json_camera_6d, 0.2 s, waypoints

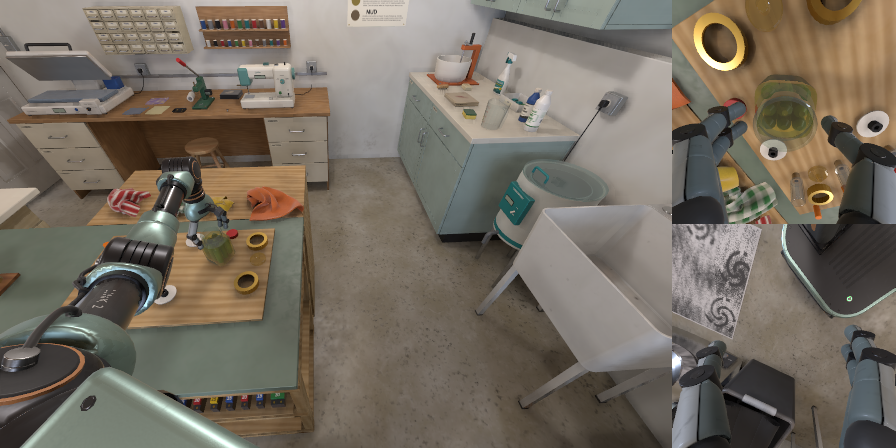R 280 820 515, -2 84 55, -50 -48 72, 126, tips 0 -75 146, 12 74 147, -12 74 147. L -397 32 844, 0 72 69, -39 64 -67, 84, tips 0 51 145, 12 -50 147, -12 -50 147. Base. Camera 1588, 0 -72 -69
{"right": {"position": [0.280, 0.820, 0.515], "rotation": [-0.864, 0.257, -0.432, -0.503, -0.483, 0.717], "gripper": 0.126, "thumb": [0.000, -0.075, 0.146], "index": [0.012, 0.074, 0.147], "middle": [-0.012, 0.074, 0.147]}, "left": {"position": [-0.397, 0.032, 0.844], "rotation": [0.921, 0.268, -0.282, -0.389, 0.637, -0.666], "gripper": 0.084, "thumb": [0.000, 0.051, 0.145], "index": [0.012, -0.050, 0.147], "middle": [-0.012, -0.050, 0.147]}, "base": [0.000, 0.000, 0.000]}

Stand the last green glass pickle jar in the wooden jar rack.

{"right": {"position": [0.281, 0.820, 0.515], "rotation": [-0.864, 0.257, -0.433, -0.503, -0.484, 0.717], "gripper": 0.126, "thumb": [0.000, -0.075, 0.146], "index": [0.012, 0.074, 0.147], "middle": [-0.012, 0.074, 0.147]}, "left": {"position": [-0.397, 0.032, 0.844], "rotation": [0.921, 0.269, -0.281, -0.388, 0.637, -0.665], "gripper": 0.077, "thumb": [0.000, 0.045, 0.145], "index": [0.012, -0.046, 0.147], "middle": [-0.012, -0.046, 0.147]}, "base": [0.000, 0.000, 0.000]}
